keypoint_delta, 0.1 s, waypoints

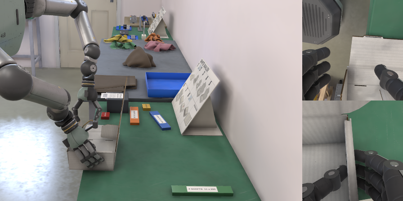R -176 715 1271, 60 80 -9, -1 -10 -99, 3, tips 0 -14 141, 23 8 146, 0 7 146, -23 6 145. L -270 712 1650, 0 94 -35, 100 0 0, 67, tips 0 43 145, 23 -42 147, 0 -42 147, -23 -41 147. Base. Camera 758, 1 35 94, 100 -4 0

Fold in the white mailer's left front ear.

R499507500498501496499502505t500515494i500488495m500491496r500490496 L512510485495491479504491479t500500500i500500500m500500500r500500500 B500500500
